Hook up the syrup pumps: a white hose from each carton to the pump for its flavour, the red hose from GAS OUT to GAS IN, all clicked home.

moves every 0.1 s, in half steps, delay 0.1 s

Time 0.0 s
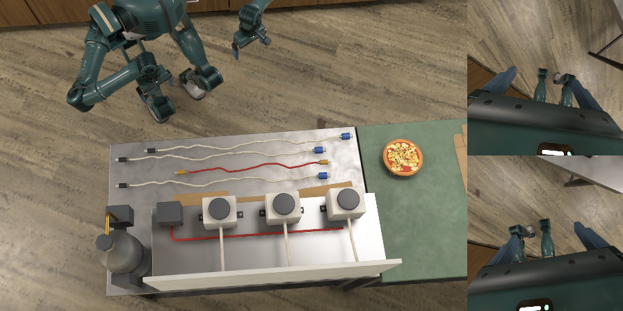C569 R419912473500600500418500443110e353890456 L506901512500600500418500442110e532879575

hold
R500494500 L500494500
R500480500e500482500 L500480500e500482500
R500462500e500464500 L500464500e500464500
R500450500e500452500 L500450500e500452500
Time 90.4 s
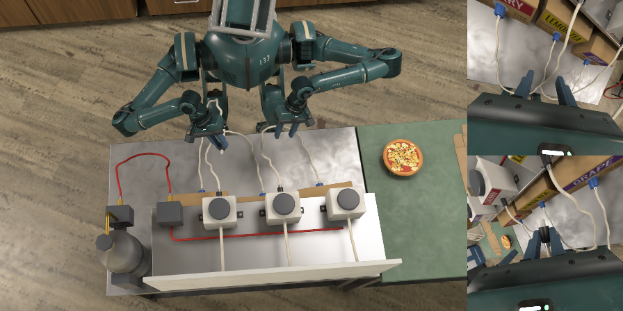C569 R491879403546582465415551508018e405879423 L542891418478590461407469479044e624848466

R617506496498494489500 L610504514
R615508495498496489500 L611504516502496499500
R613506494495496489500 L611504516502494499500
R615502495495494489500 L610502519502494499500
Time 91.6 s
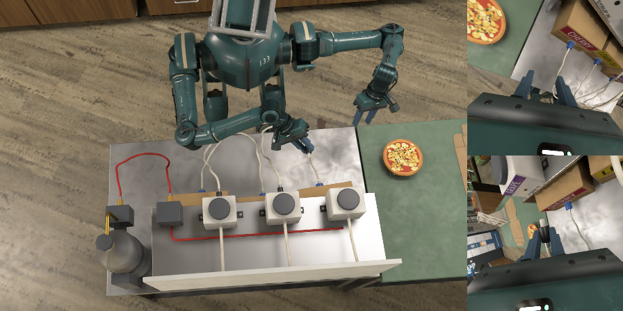C569 R563882399564570467425566496018e460877413 L611891430483591462410470468044e637881512

R596534457499498494500 L607502517
R583540451 L601506515501496497500
R567538449 L594506512501494497500
R552532454 L579504510
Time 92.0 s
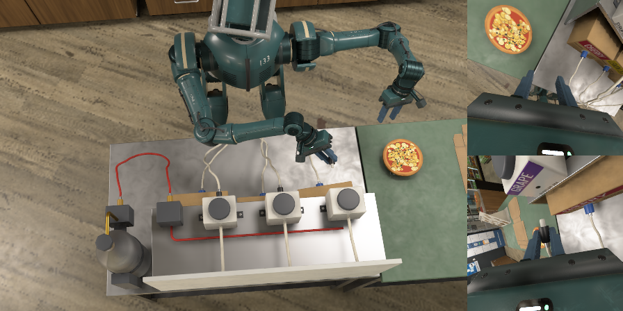C569 R581890391565568467427568495018e475878417 L632892434484591463411471465044e636884516

R540528459 L561498507502496499500
R526518470 L541498505
R515510479 L524500504
R505504490 L510500501
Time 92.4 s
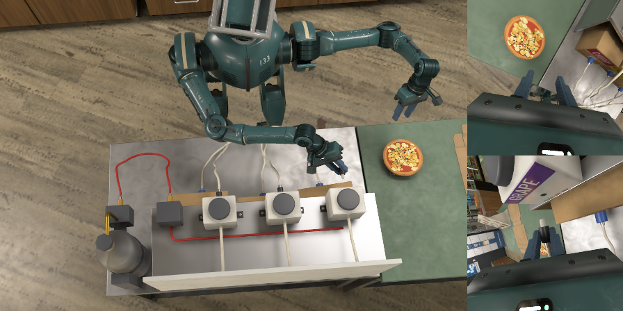C569 R588894385566568467427568495018e482878420 L641892435485592463411471464044e636883516

hold
hold
L500500500
hold
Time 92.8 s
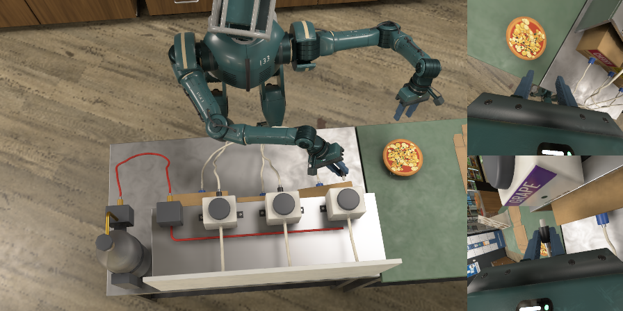C569 R588894384566568467427568495018e482878420 L642892435485592463411471464044e636883516

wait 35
R498502492
R494506483
R491510470
R490510464
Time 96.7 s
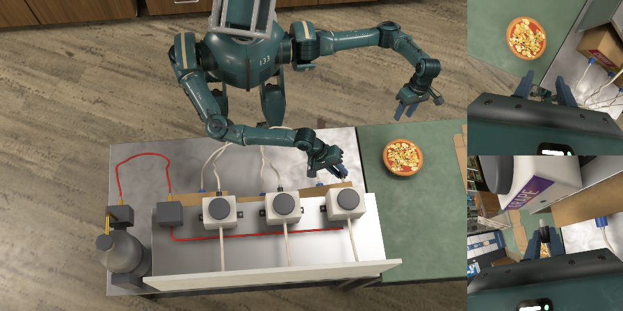C569 R587895381566568467427568495018e481879420 L642892435485592463411471464044e636883516

R492508468
R496506479
hold
R502500499
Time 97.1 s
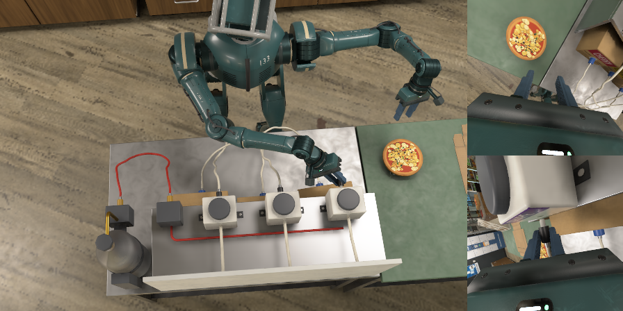C569 R586896376566568467427568495018e482879420 L642892435485592463411471464044e636883516

hold
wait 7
R501500497
R500500493
R501500490
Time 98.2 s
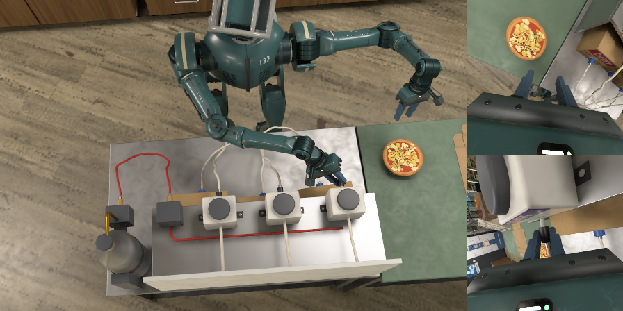C569 R586896375566568467427568495018e482879420 L642892435485592463411471464044e636883516

R501500486
R501500483
R501498478
R499500475
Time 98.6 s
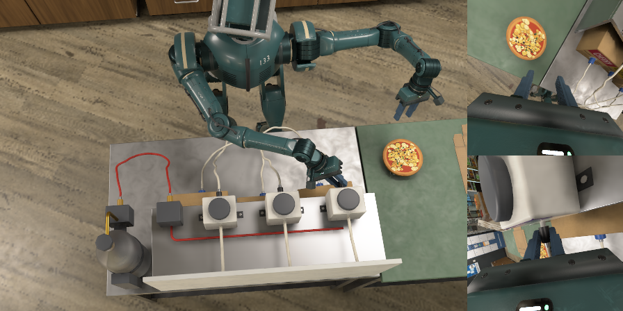C569 R586896373566568468427568495018e484878421 L642892435485592463411471464044e636883516

R498500478
R498500478
hold
hold
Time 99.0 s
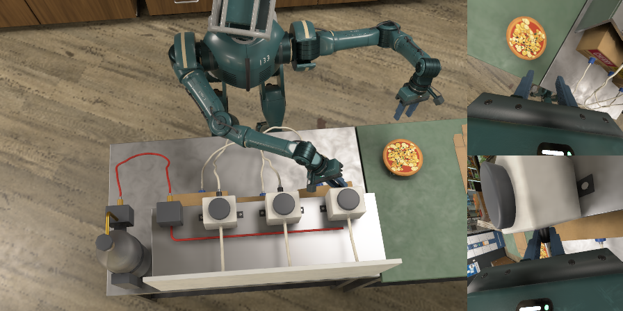C569 R586896371566568468427568495018e485877422 L642892435485592463411471464044e636883516

hold
R498500485
R498500482
R499500479
R498500478
hold
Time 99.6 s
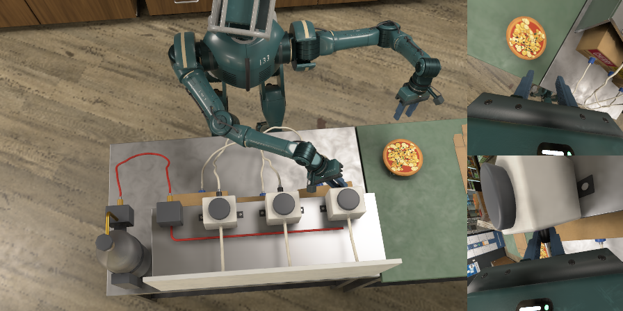C569 R586896371566569469427568495018e486877422 L642892436485592463411471464044e636883516

hold
R498502482
R498502489
R497502495
R496502498
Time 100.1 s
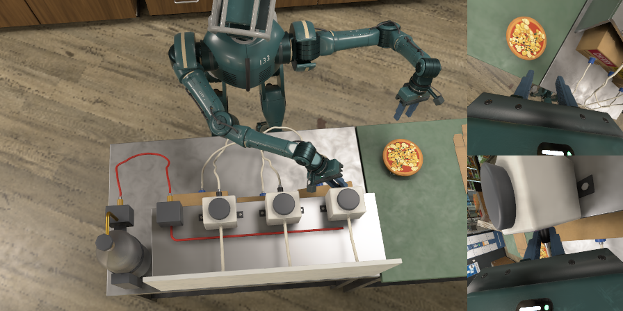C569 R586896371566568468427568495018e485877422 L642892435485592463411471464044e636883516

R494500499
hold
hold
R498498501500500500500
hold
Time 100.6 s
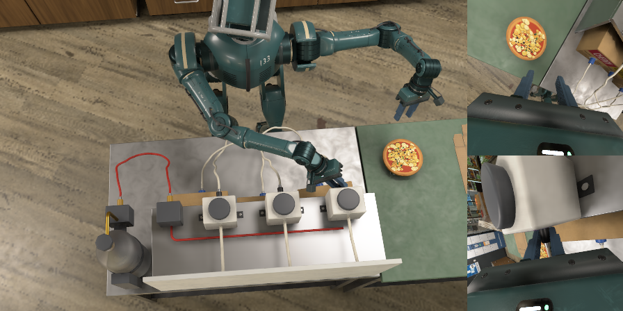C569 R586896371566568468427569494018e484877421 L642892435485592463411471464044e636883516

hold
hold
R498500501500500500519
hold
hold
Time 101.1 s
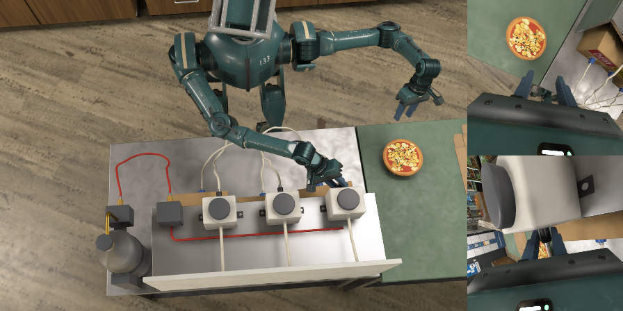C569 R586896371566567468427569494032e484877421 L642892435485592463411471464044e636883516

hold
R500500500
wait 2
R497498502
R491496505500502500500
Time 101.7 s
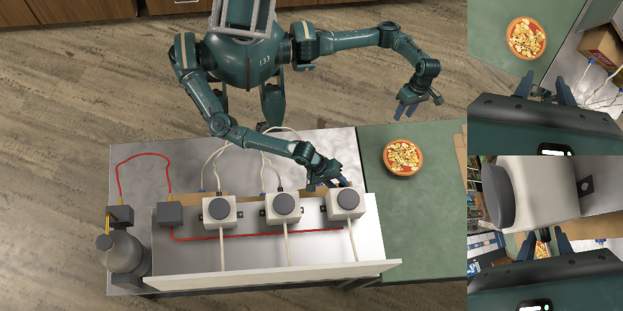C569 R586896371566568468427569494037e484877421 L642892435485592463411471464044e636883516

R485488514
R477480524
R470472535499500503500
R466470547500500507500
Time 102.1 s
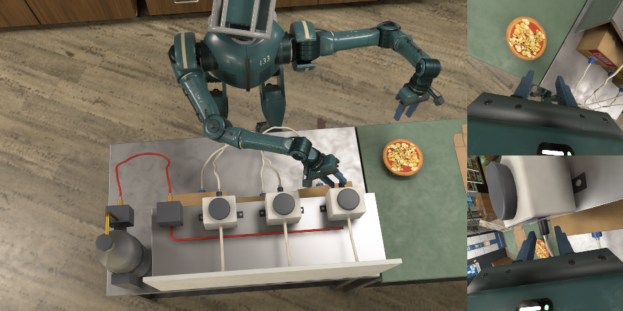C569 R581892376566568467427568495037e477877418 L642892435485592463411471464044e636883516

R467468560499500510500
R468470569500500512500
R467472579501500513500
R465474585501500516500
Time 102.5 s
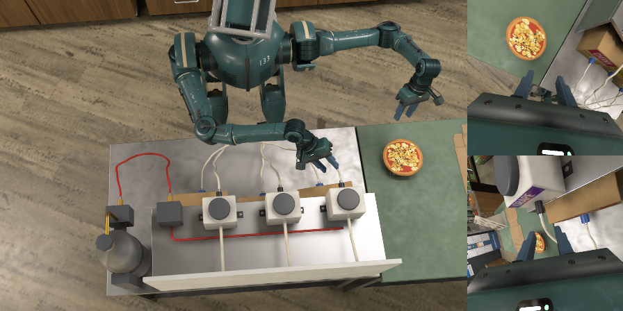C569 R574886390560572466422562495037e471873415 L642892435485592463411471464044e636883516

R469474580501500516500
R473478571499498514500e497478502
R479484550499498510500
R487490532501500506500
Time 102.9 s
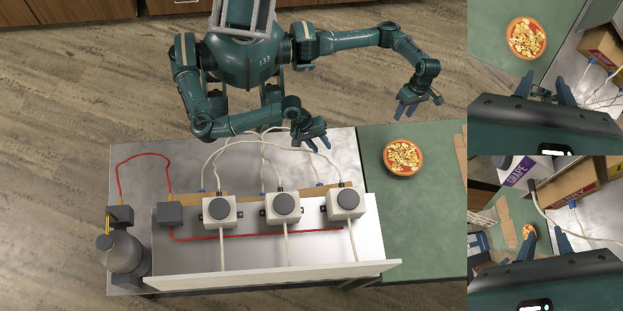C569 R568882404553577466417555494037e470868416 L642892435485592463411471464044e636884516

R495494515
R499498506501500502500
hold
hold
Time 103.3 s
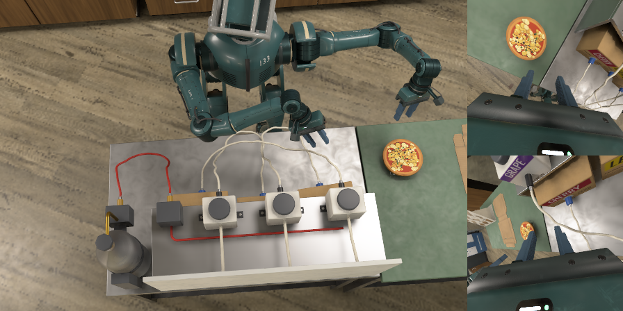C569 R567881406552578466416554495037e470867416 L642892435485592463411471464044e636884516

hold
hold
hold
hold
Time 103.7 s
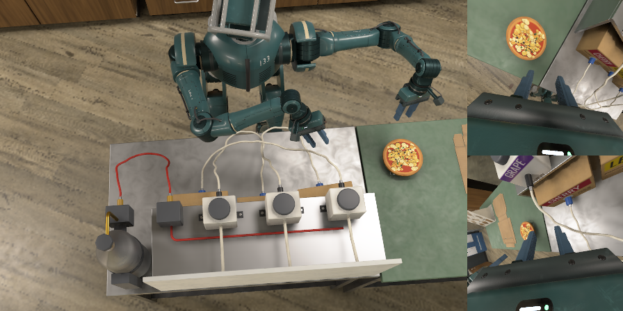C569 R567881406552578466416554494037e470867416 L642892435485592463411471464044e636884516

hold
hold
hold
hold
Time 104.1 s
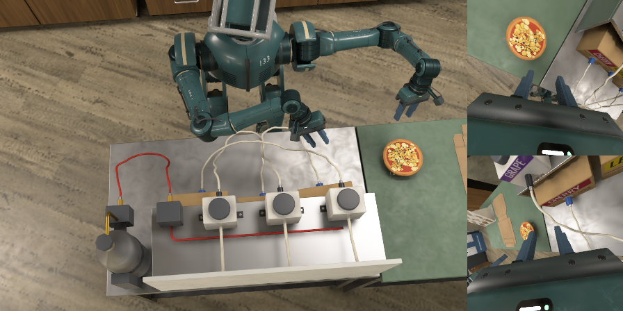C569 R567881406552578466416554494037e470867416 L642892435485592463411471464044e636884516

done
